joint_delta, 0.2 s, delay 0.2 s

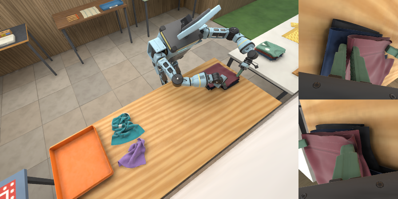R joints 102 5 -72 69 81 -55 55, 600 145 854, 15 69 -71, 8 -72 -68, 0. L joints 115 59 -91 78 126 -64 15, 599 324 858, 15 -63 -76, 7 -76 64, 9. Torso joints 344. Base. Camera 985 -817 1874, -52 24 -82, 52 85 -8

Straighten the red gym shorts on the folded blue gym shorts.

R500500499499500498500501 L500499500504497502505498 B500500500
